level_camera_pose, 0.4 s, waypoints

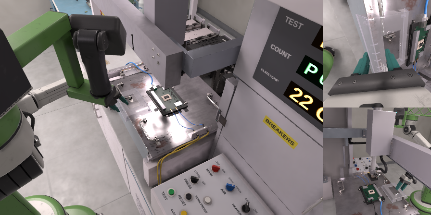R -182 794 778, 45 86 23, 76 -50 40, 46. Camera 813, 1 72 70, 100 -2 0
R454699444545586523576450540046

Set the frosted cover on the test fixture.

R454689445545586523576450540037
